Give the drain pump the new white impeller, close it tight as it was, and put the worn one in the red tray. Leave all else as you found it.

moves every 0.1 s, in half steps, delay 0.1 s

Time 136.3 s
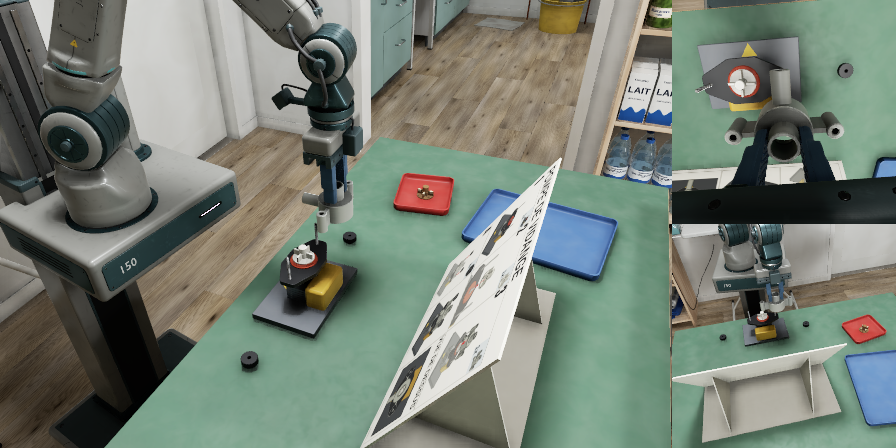C535 R492620439498600500540501591028e427507457

R437506463
R450510470
R469516482
R487518493
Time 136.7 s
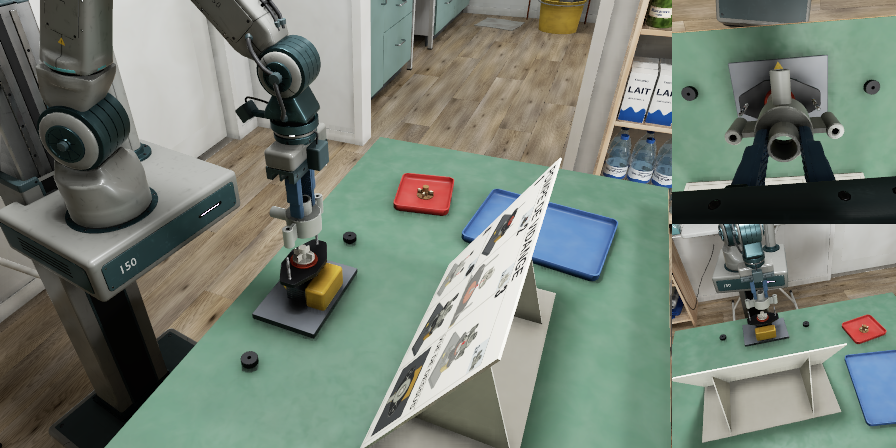C535 R481621432498600500540501591028e419504455

R499512499
hold
hold
R501502501
R500506503
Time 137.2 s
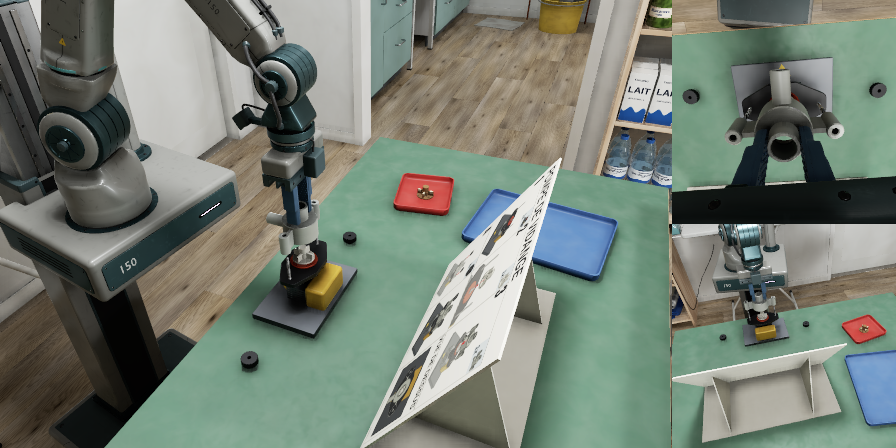C535 R479623431497600500541501591028e420505455

R500508503
R499508501500498500500
R500508500
R500510500
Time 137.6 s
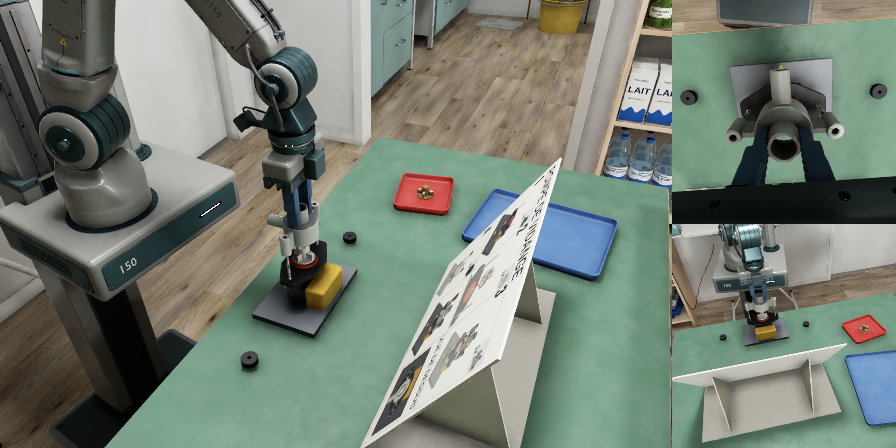C535 R479625432497600500540501592028e421505455

R500508500
R500506500
R500506500
hold
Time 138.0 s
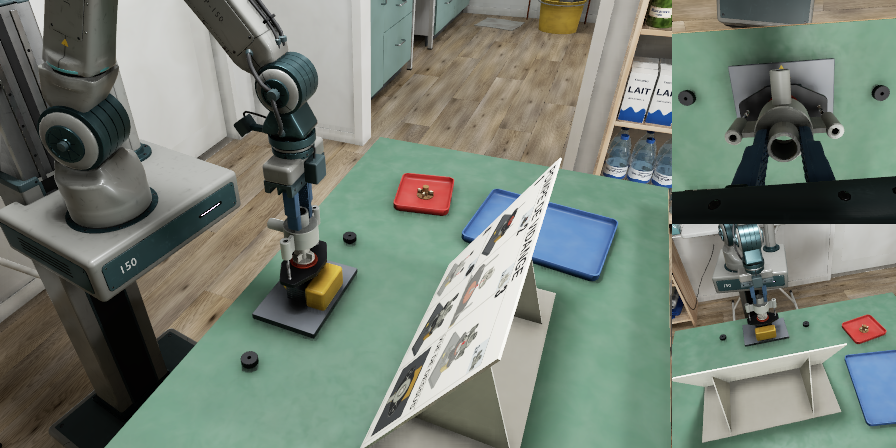C535 R479627432497600499540502592028e422505455

hold
R500500500
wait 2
R500502500
R500506500
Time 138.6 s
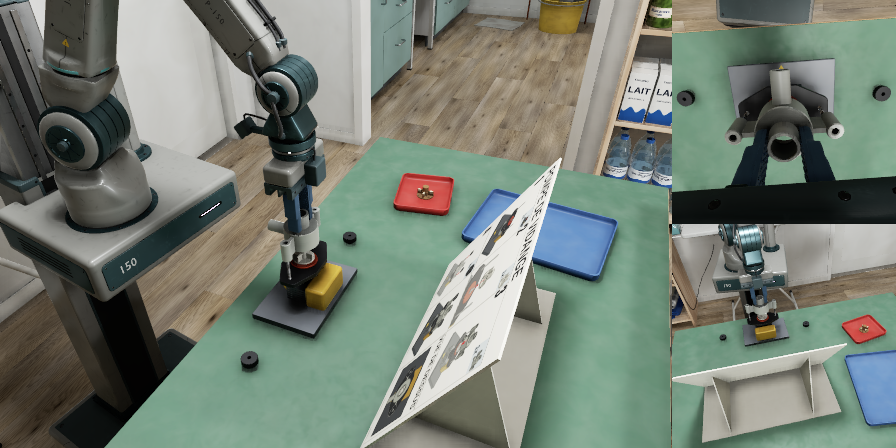C535 R479627432497600499540502592028e422505454

R500512500
R499516501
R499518501
R499520501
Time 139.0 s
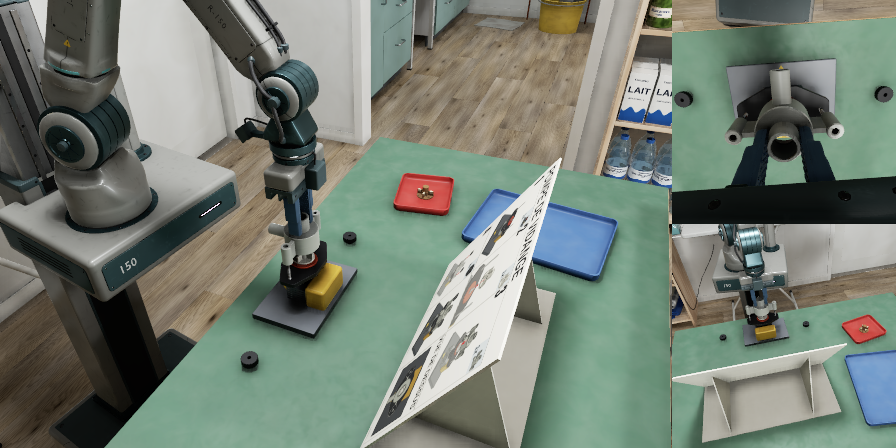C535 R479629432497600499540502592028e424506454

R500520500500502500500
R500520500
R500518500
R499518499
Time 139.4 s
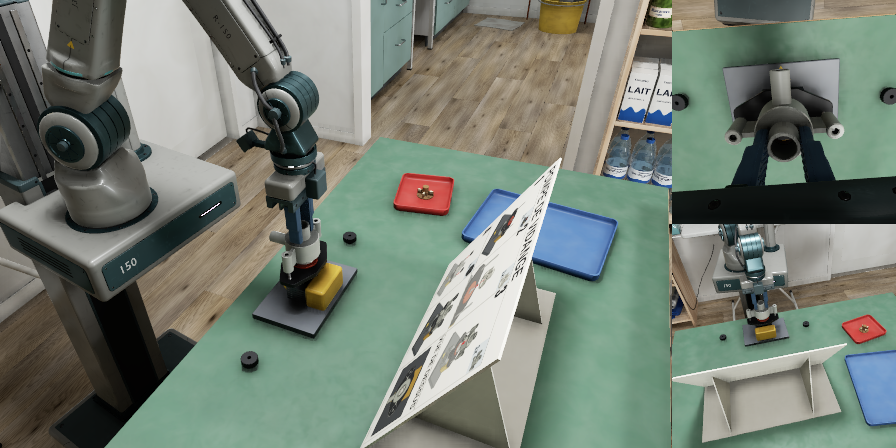C535 R479634432497600499540502591028e427507453

R499516499
R499516499
R500512500
R501508501
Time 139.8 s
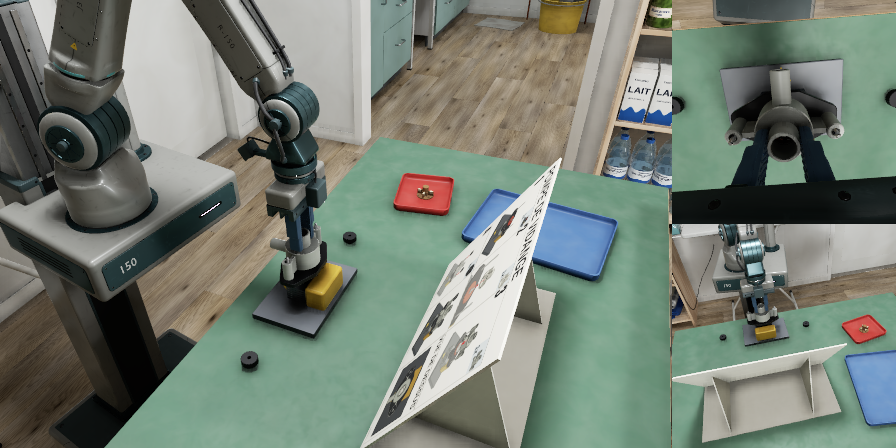C535 R479637431498600499540502591028e430509452

hold
hold
R501504501500500500515
R501500501500500500514
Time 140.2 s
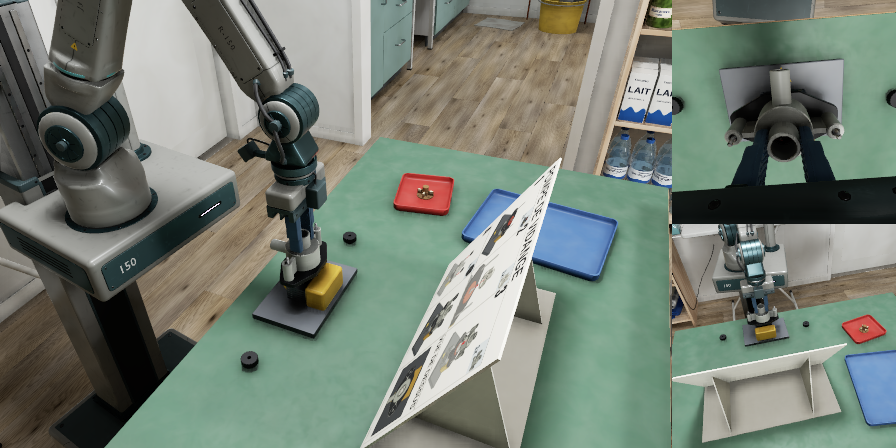C535 R479638431498600499540502591029e430509452

hold
hold
hold
hold
hold
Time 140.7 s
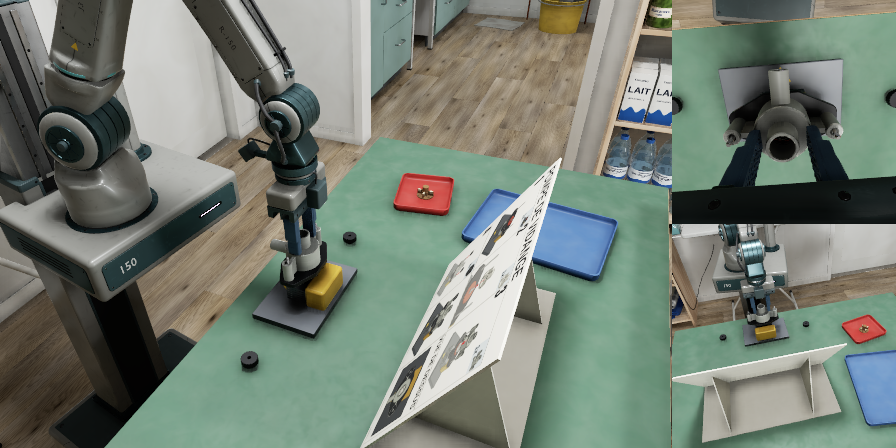C535 R479638432498600499540502591042e430509452

hold
R500484500
R500466500
R497448497500498500500
R493442490500494500500
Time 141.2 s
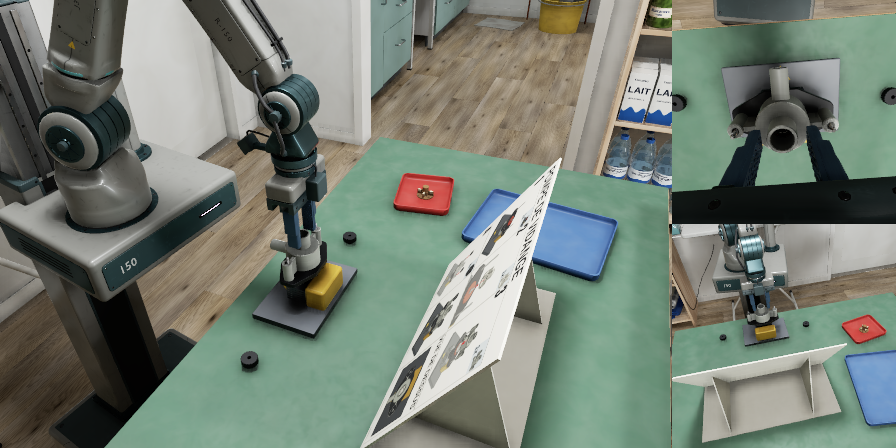C535 R479633432498600499540502592042e428508453

R483452470500482500500
R469470450500470500500
R462488437501464501500
R461498432501462501500
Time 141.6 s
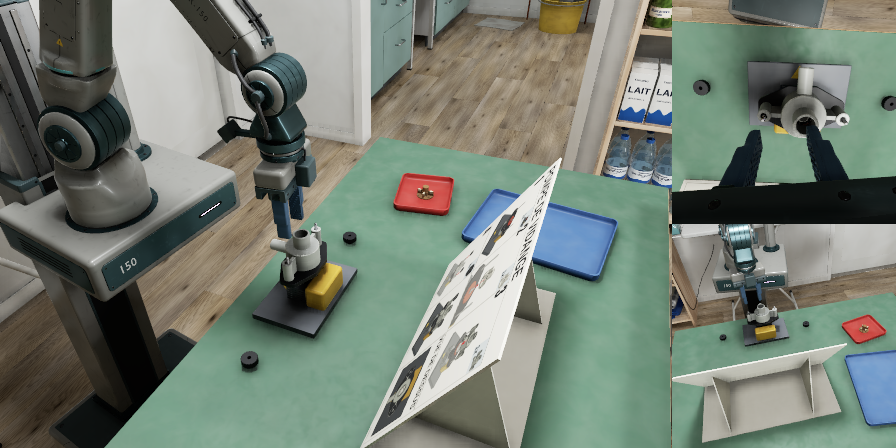C535 R475625424498600499526502597042e419504453

R462500431500462500500
R461498429499462499500
R461498429499462501500
R462502431499462501500
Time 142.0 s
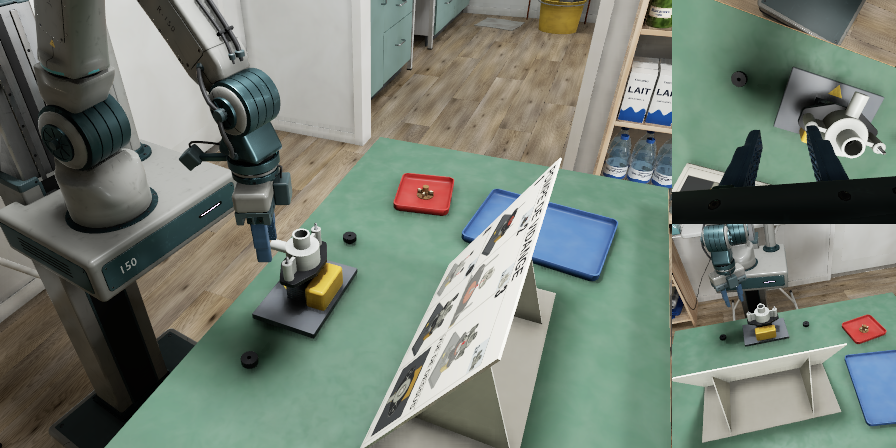C535 R467624410499600499499501600042e416504448

R465508437500460500500
R469512447500460500500
R478524463500462500500
R487536477499462501500
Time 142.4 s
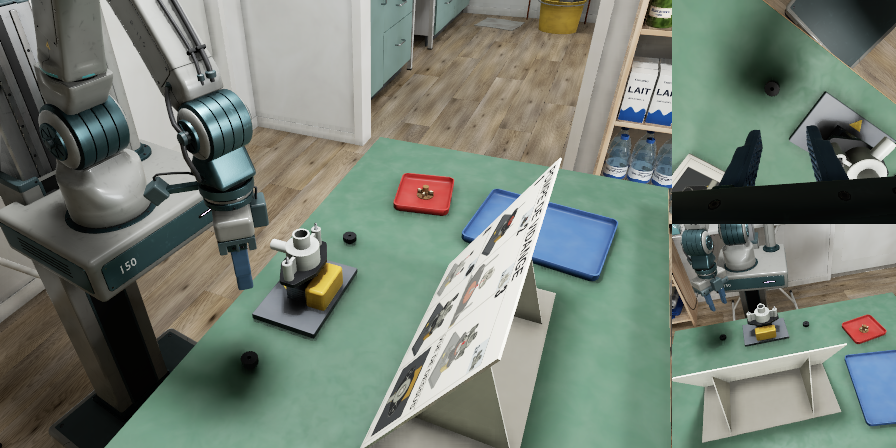C535 R460626398499600498471501596042e415505443

R493546487499462501500e526514475
R496552493499462499500e529518473
R497556494499462499500
R496558493500462500500
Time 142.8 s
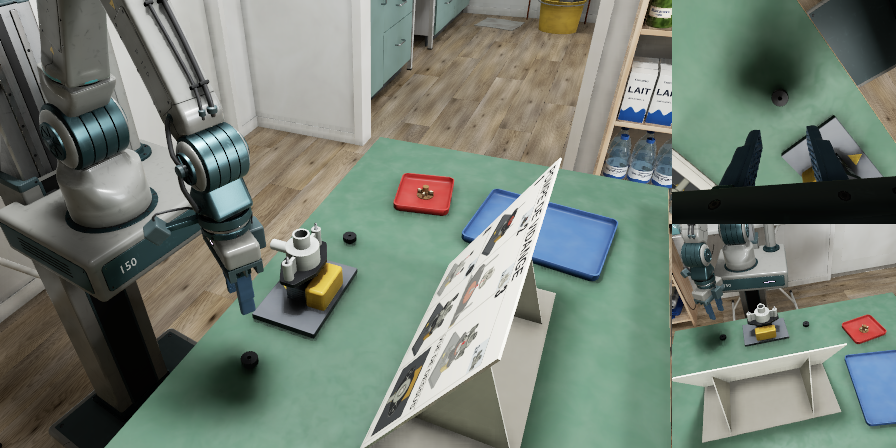C535 R459634395499600498449501586042e420508437

R497560494500462500500
R497562497500462500500
R497568500500464500500
R499576499500468500500
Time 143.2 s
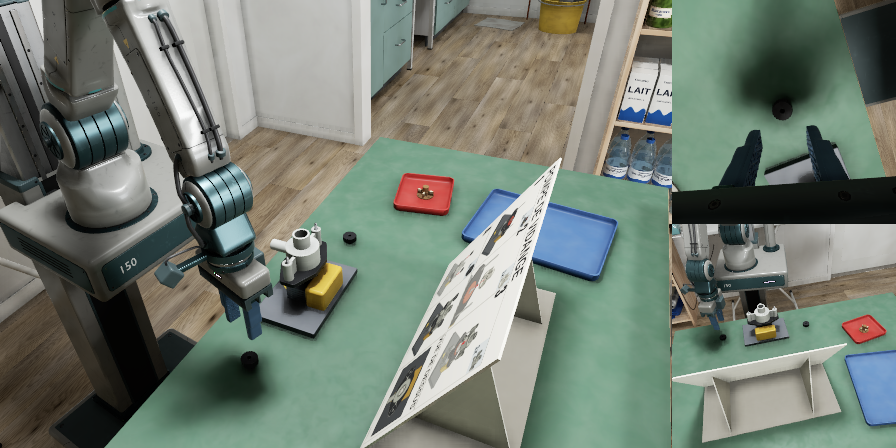C535 R459649394500600498425501567042e426513428

R500576497500476500500
R501568499499482499500
R500548500499488499500
R499530499
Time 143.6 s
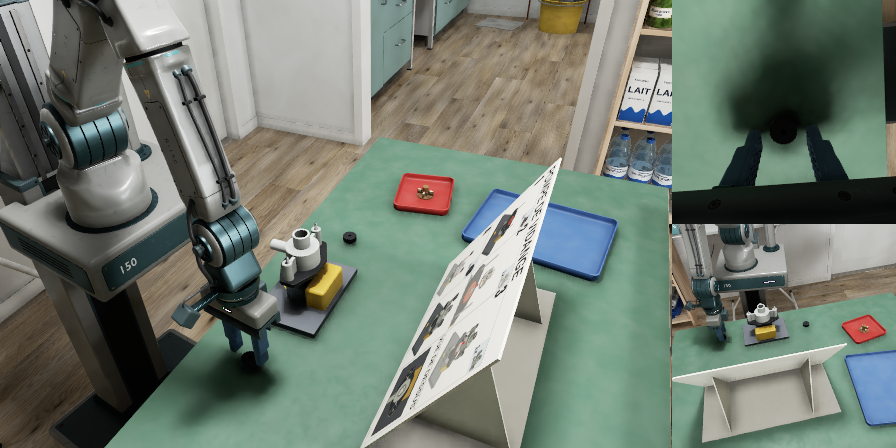C535 R459664394500600497415502553042e433522418

R499514499500498500500
hold
hold
hold
R500500497
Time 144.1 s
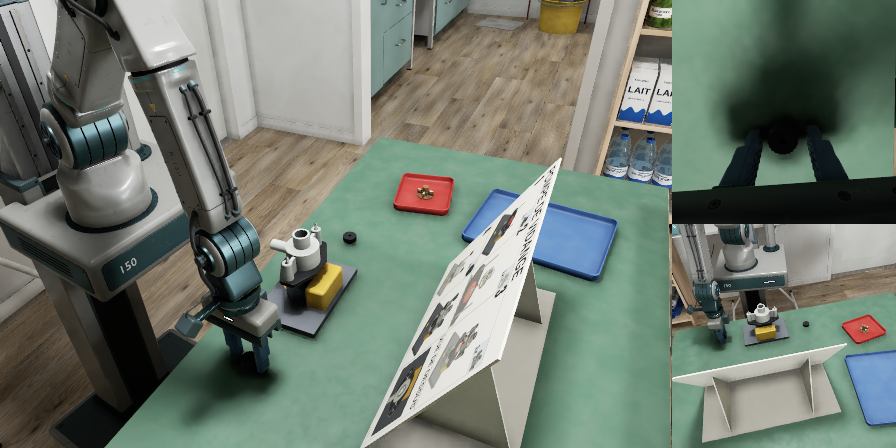C535 R459666394500600497414502552042e435525416

R499500496
hold
hold
hold
R500500500500500500460
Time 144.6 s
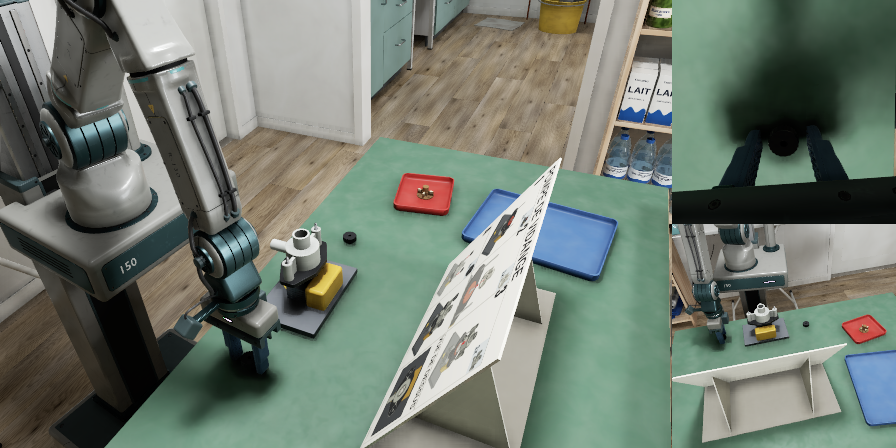C535 R458666393500600497414502552042e435525415

R500500500500500500460
R500500500500500500473
hold
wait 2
R500482500500496500500
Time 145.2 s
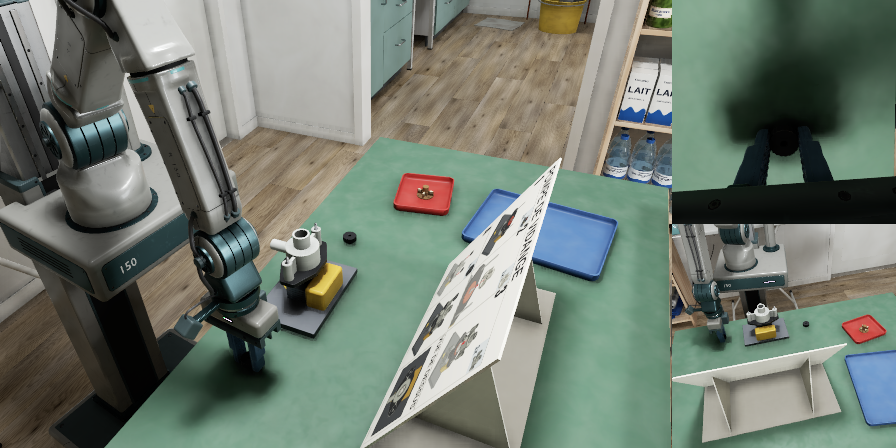C535 R458666393500600497414502552026e435525415

R501464501500494500500
R500446503500492500500
R498438504500488500500
R500430503500478500500
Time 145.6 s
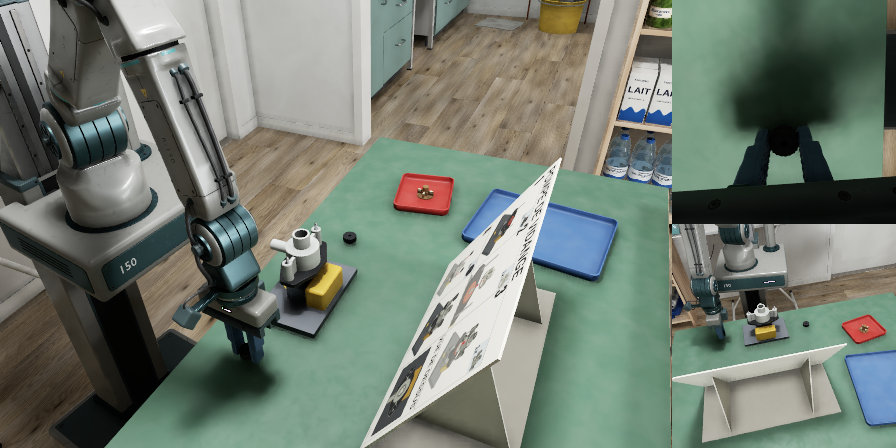C535 R459660394500600497413502549026e431521419

R501430504500470500500
R504440504500464500500
R504450504501464501500e471476525
R504456504501464501500e475480523
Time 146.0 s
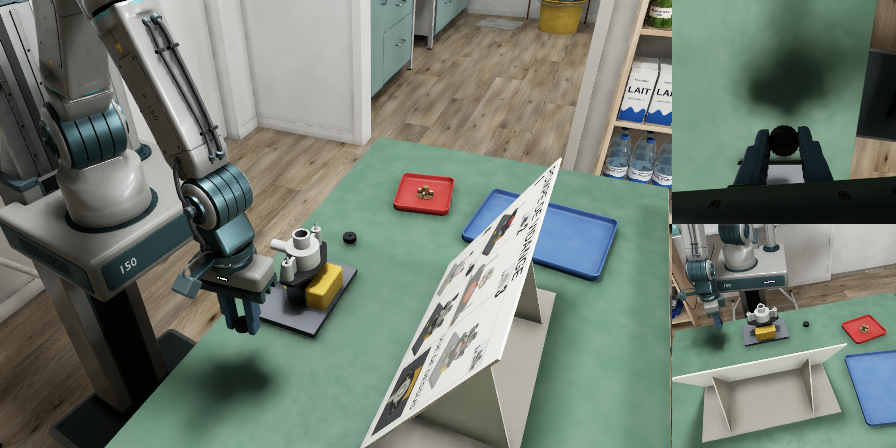C535 R459646395501600497405502531026e422513425

R505456506500462500500
R504456507500462500500
R503458509500464500500
R504462510500464500500
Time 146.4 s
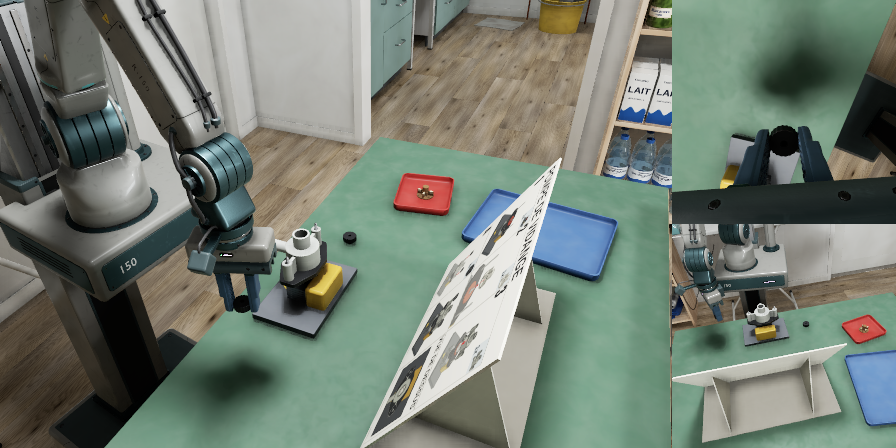C535 R460637396501600498400501504026e416509430

R507464513500462500500
R512472524500462500500
R517482536500464500500
R524490546500464500500
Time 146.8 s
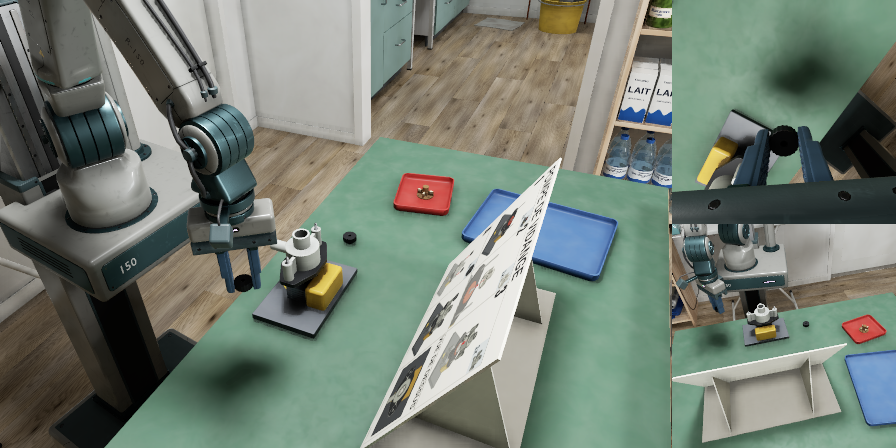C535 R461630398502600498402501481026e412506435

R528494550503462500500
R531496553503462500500
R532498552500464500500
R534500551500464500500
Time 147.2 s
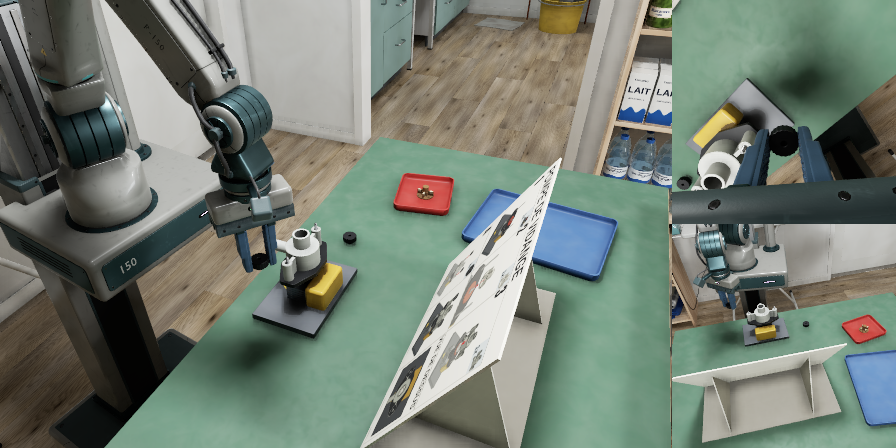C535 R467628409502600499412502453026e412506437

R531502548500464500500
R524510538501468499500
R518516527501472499500
R508522514500480500500
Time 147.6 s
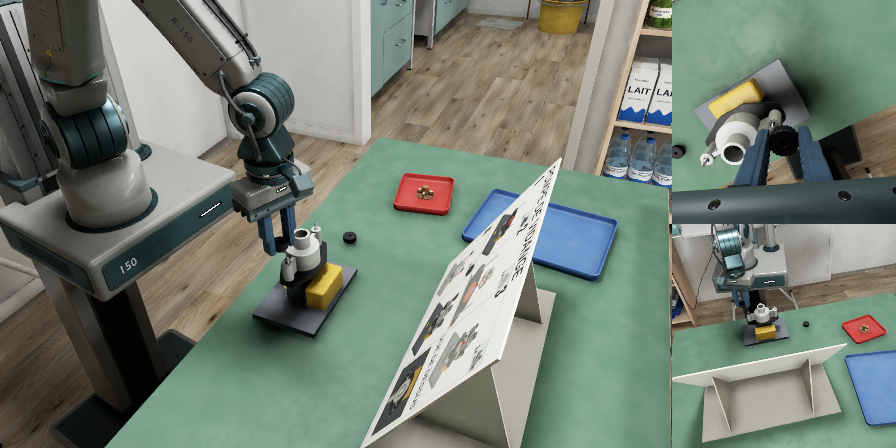C535 R473629419502600499426501432026e415506438

R504524504500488500500
R500516500500494500500
hold
hold
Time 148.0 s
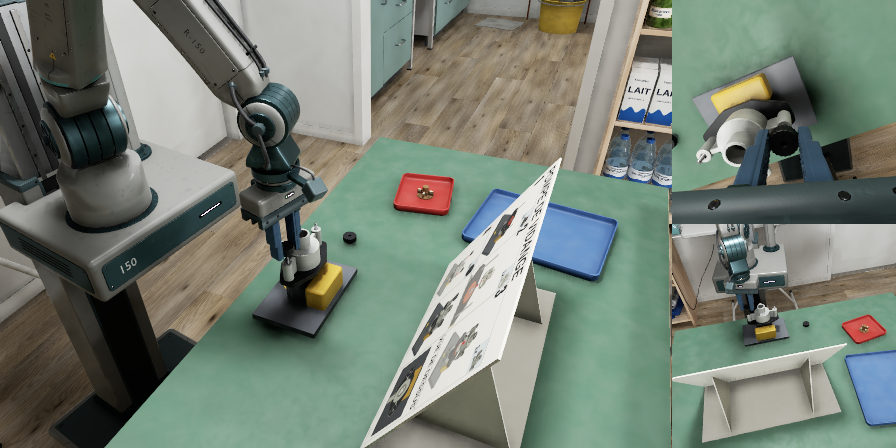C535 R475633421502600500434502425026e418508436

hold
R501500499
R503502497
R504504499
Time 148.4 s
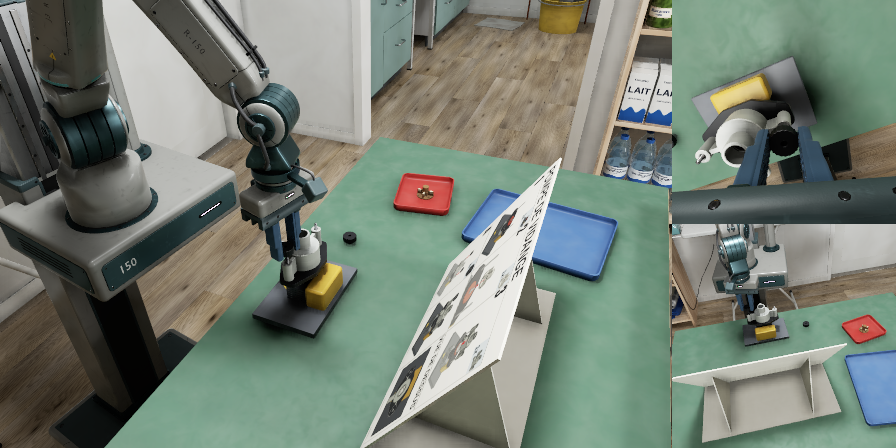C535 R475633421502600500434502425026e418508436

R503506500
R501506501
R500506500
R500506500
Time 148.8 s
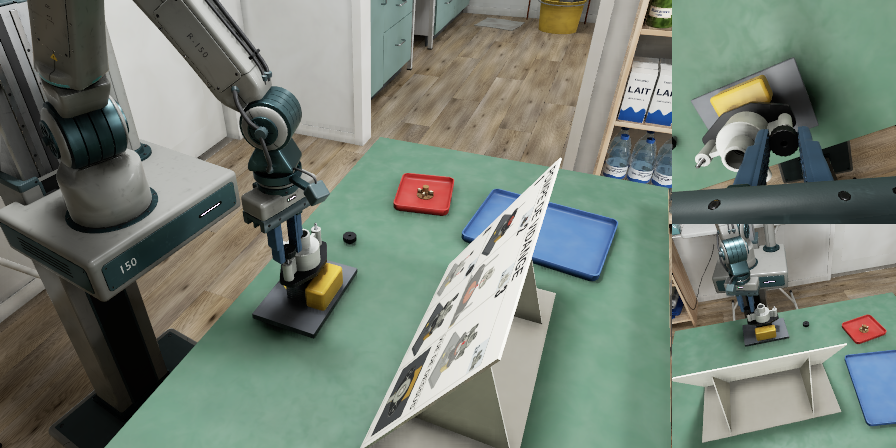C535 R475634421502600500434502425026e419508435

R500506500
R500506500
R501504501
hold
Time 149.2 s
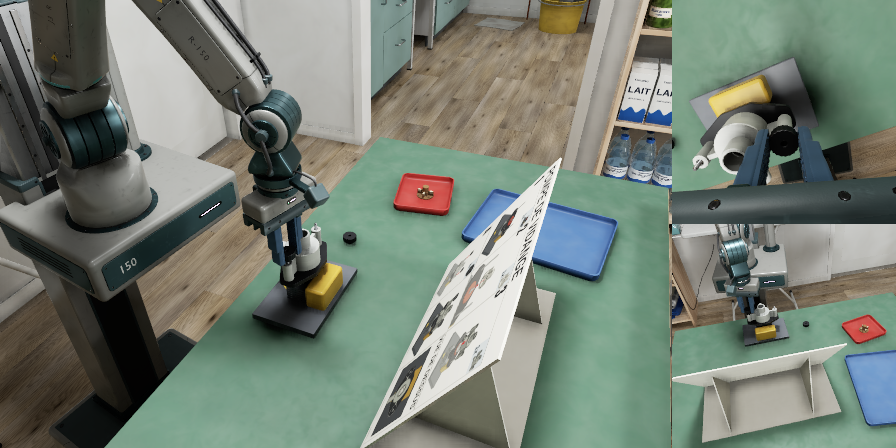C535 R475635421502600500434502425026e420509434

hold
R501500499
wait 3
R501502501
R503506500
hold
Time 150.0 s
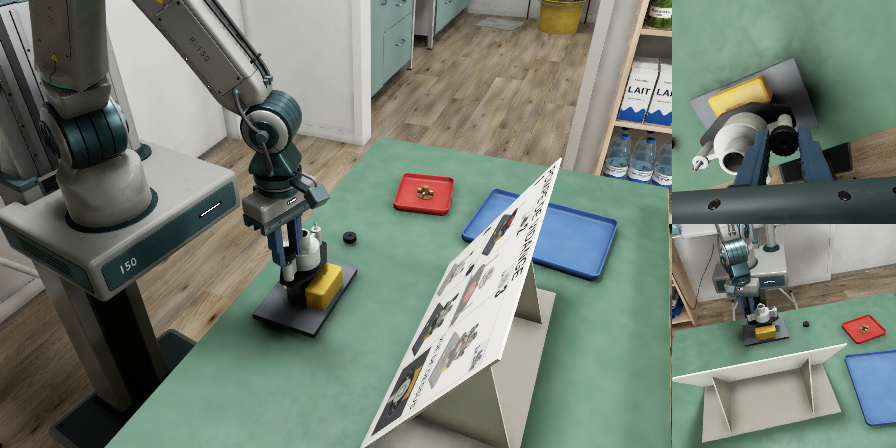C535 R475636421502600500434501425026e420509434

R501506499
R503504500
hold
hold
R503504500499520499500
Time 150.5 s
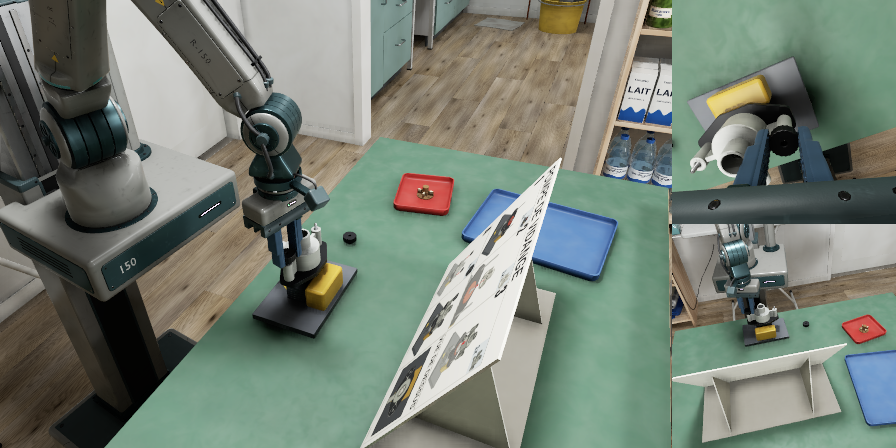C535 R475636421502600500434501425026e421509434

R503502500499542499500
R503502500500564500500
R503502500500578500500
R503502500499594499500
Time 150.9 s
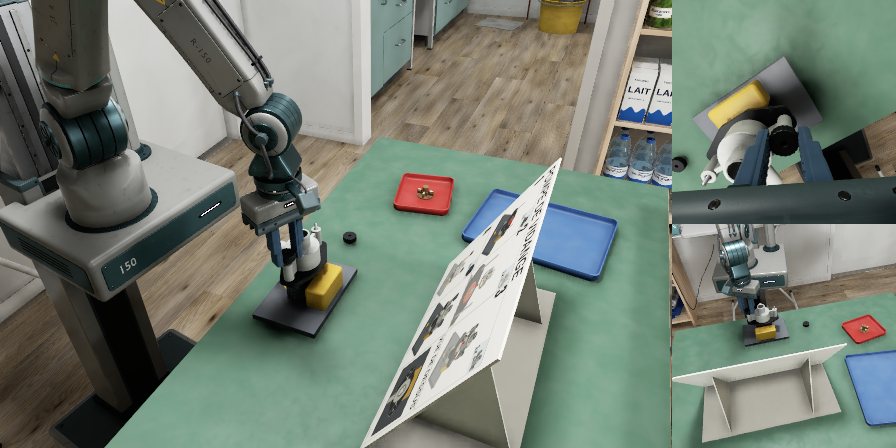C535 R475636421502600499417501444026e421509435

R503502500499604499500
R503502500500608500500
R503502500500610500500
R501502501500610500500
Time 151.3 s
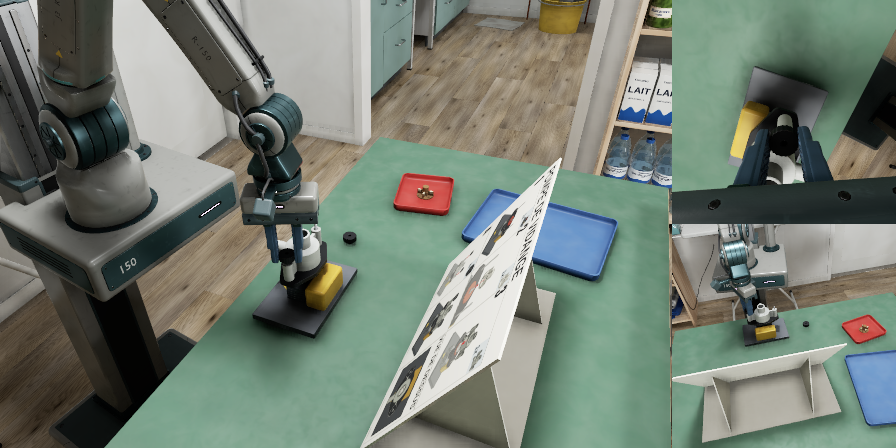C535 R475636420501600498401501510026e423508439

R501502501500610500500
R503502500500610500500
R503504500500610500500
R503502500500610500500e515502527
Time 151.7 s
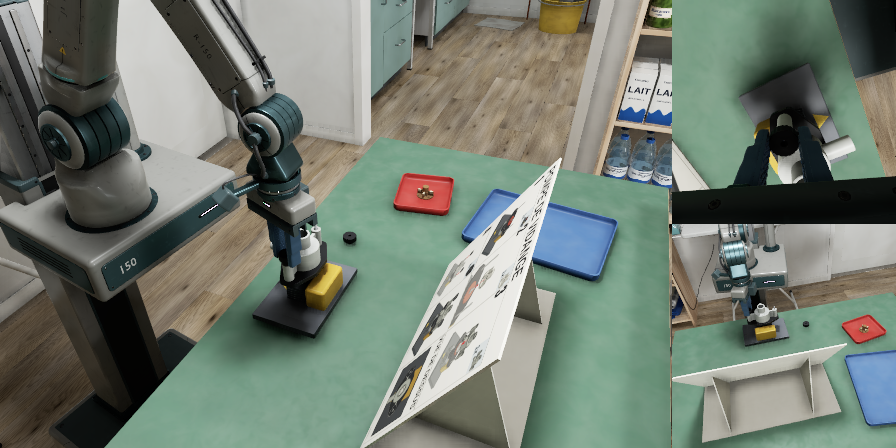C535 R474636420499600498436501577026e425508443

R503502500500610500500
R503504500500610500500
R503504500500610500500
R503504500500610500500
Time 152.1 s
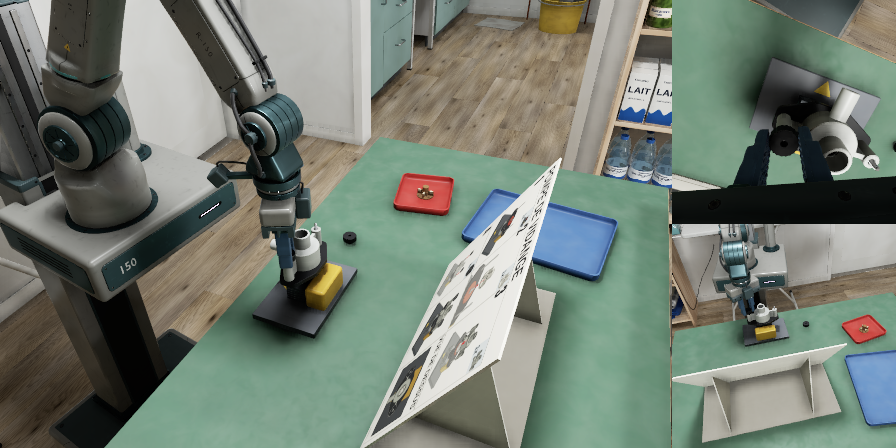C535 R474636420498600499508501600026e428508448

R503504500500610500500
R503504500500610500500
R503504500500610500500
R503504500500610500500
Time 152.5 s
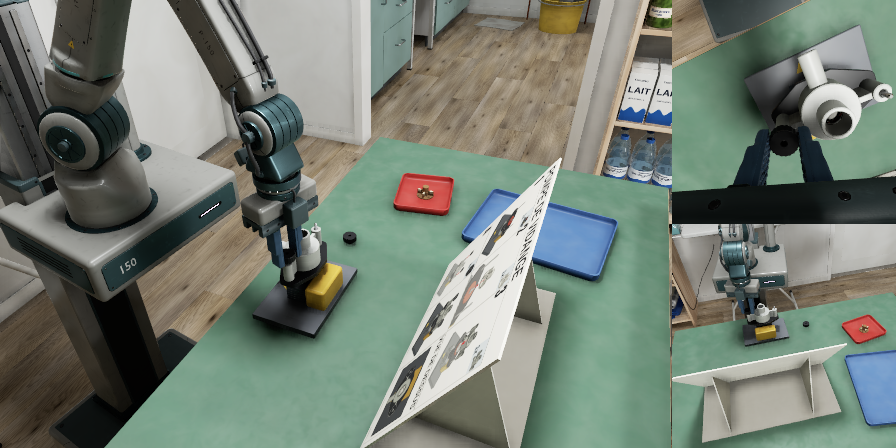C535 R473636421498600501575501566026e430509453

R503504500500610500500
R501504501500610500500
R501504501500610500500
R503504500500610500500e523510533
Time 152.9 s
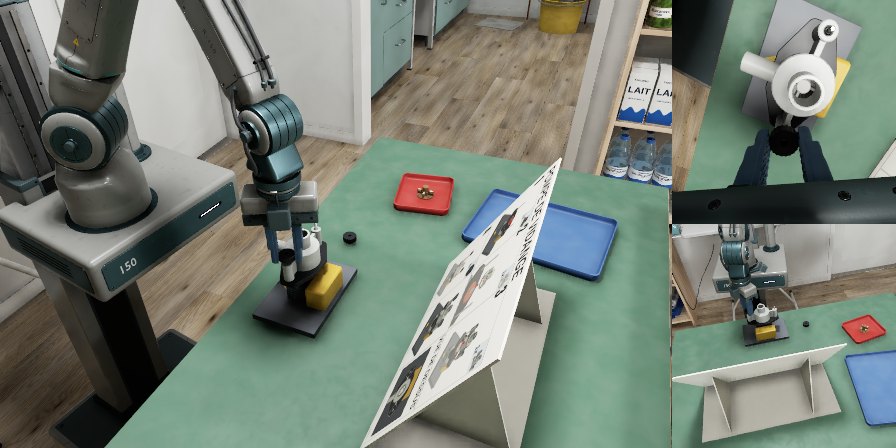C535 R473636421499600502600501494026e432510458

R503504500500610500500
R501504499500608500500
R501504499500610500500
R501504499500610500500
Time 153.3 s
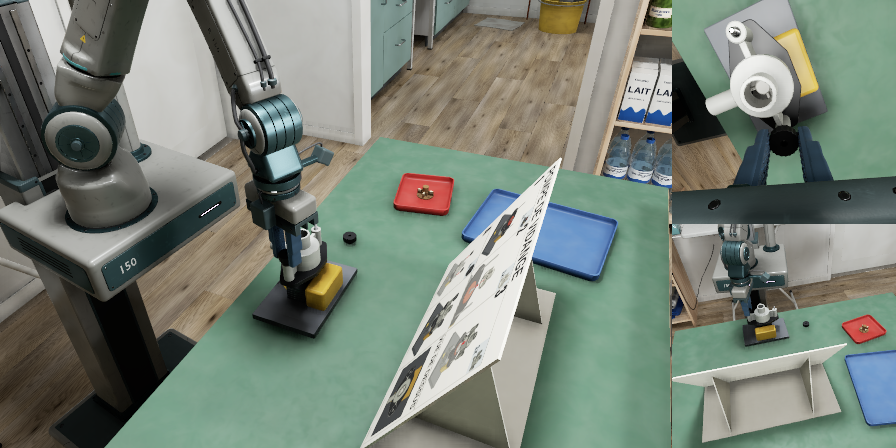C535 R474637421500600502568502426026e436511464

R500504500500610500500
R500504500500610500500
R500504500500608500500
R501504501500596500500
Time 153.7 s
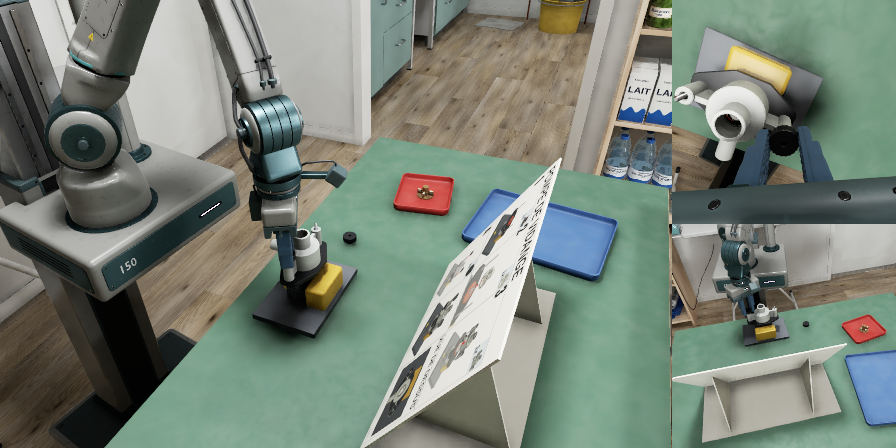C535 R475637421502600501497502400026e440514471

R501504501500582500500
R501504501500562500500
R501504501500542500500
R501504501500522500500
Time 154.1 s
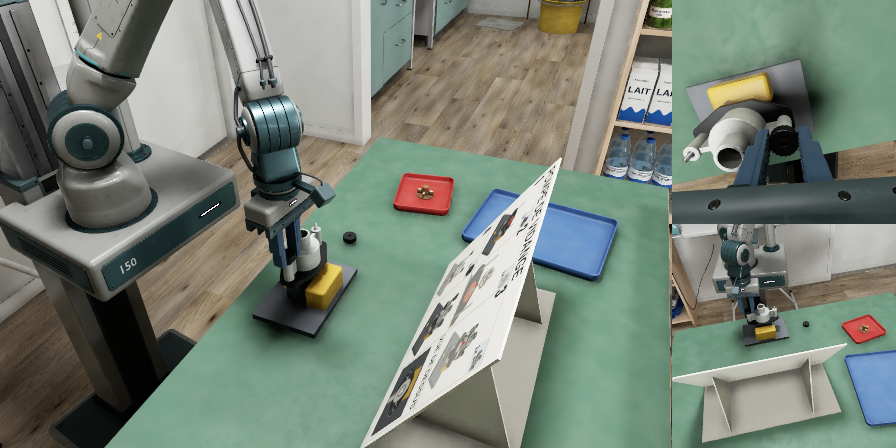C535 R475637421502600500446501416026e444517477

hold
hold
R500504500500482500514
R500504500500460500509
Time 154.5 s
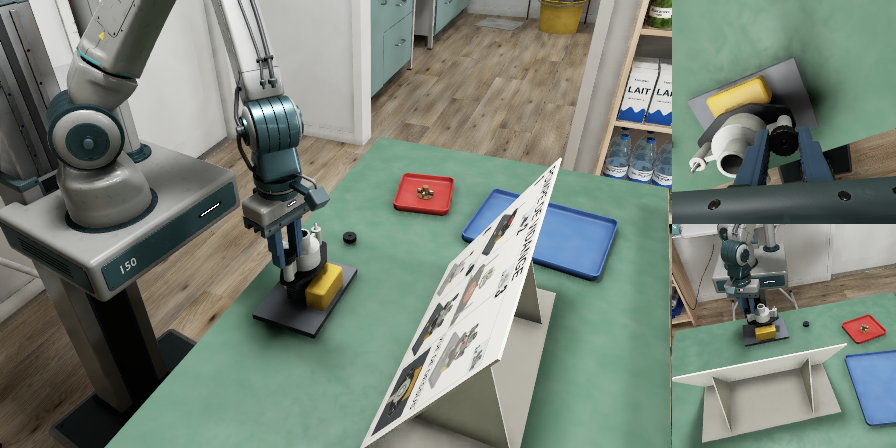C535 R475637421502600500435501424026e444518478

R500504500500438500500
R500502500500422500500
R500500500500406500500
R501498499500396500500
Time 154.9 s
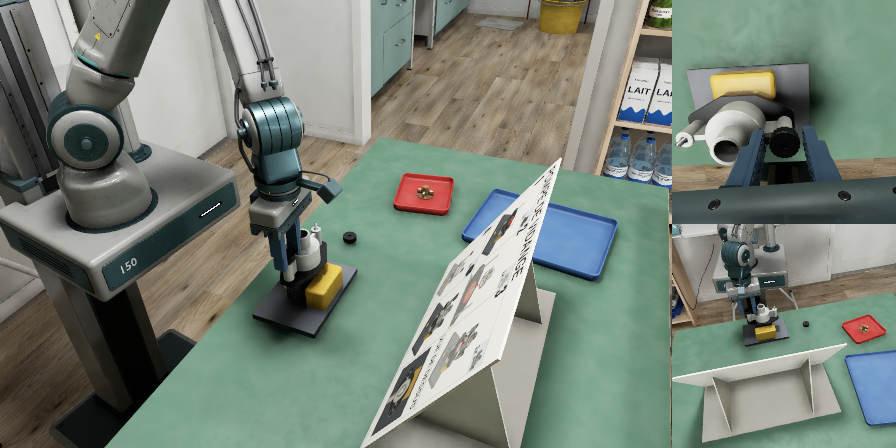C535 R475637421502600501470501405035e442516474

R500496500501394499500
R497496500501392499500
R497498500500392500500
R500500500500392500500
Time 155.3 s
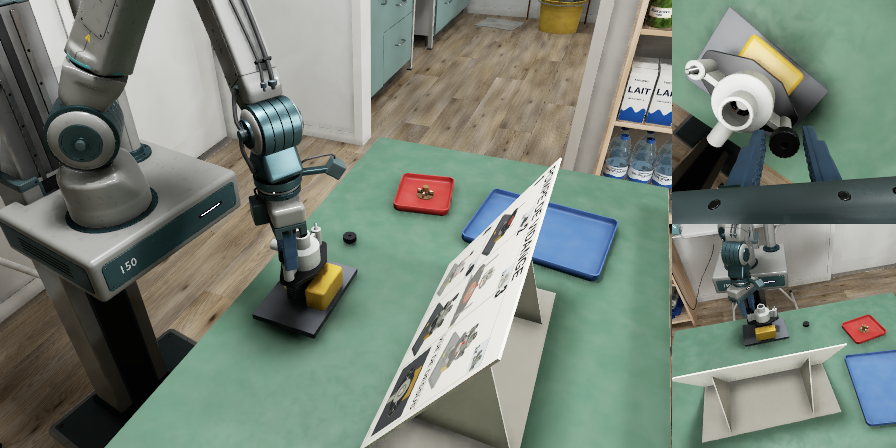C535 R474637422502600502543502410035e437512466

R500500500500392500500
R500500500500392500500
R499500501500392500500
R500500500500392500500e491496481
